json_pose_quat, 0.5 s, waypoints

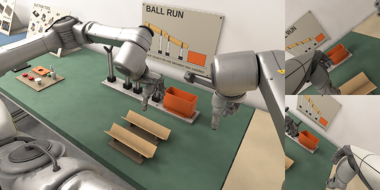R 528 -410 992, 0 0 -100, 100 3 0, 54, tips 13 16 134, 26 86 135, 7 86 135, -11 43 71. L 540 -174 933, 1 -1 -100, -100 -2 -1, 77, tips 11 -4 134, 25 -98 136, 6 -97 136, -11 -98 131. Base. Camera 41 -498 1387, 65 49 -58, 61 -79 1
{"right": {"position": [0.528, -0.410, 0.992], "rotation": [0.001, -0.698, -0.716, 0.000], "gripper": 0.054, "thumb": [0.013, 0.016, 0.134], "index": [0.026, 0.086, 0.135], "middle": [0.007, 0.086, 0.135], "ring": [-0.011, 0.043, 0.071]}, "left": {"position": [0.540, -0.174, 0.933], "rotation": [0.001, -0.715, 0.699, -0.007], "gripper": 0.077, "thumb": [0.011, -0.004, 0.134], "index": [0.025, -0.098, 0.136], "middle": [0.006, -0.097, 0.136], "ring": [-0.011, -0.098, 0.131]}, "base": [0.000, 0.000, 0.000]}

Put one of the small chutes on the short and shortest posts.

{"right": {"position": [0.528, -0.409, 0.992], "gripper": 0.055, "thumb": [0.012, 0.016, 0.134], "index": [0.025, 0.087, 0.135], "middle": [0.007, 0.087, 0.135], "ring": [-0.011, 0.044, 0.071]}, "left": {"position": [0.501, -0.171, 0.882], "rotation": [0.000, -0.715, 0.699, -0.001], "thumb": [0.011, -0.004, 0.133], "middle": [0.007, -0.097, 0.136], "ring": [-0.011, -0.099, 0.131]}}
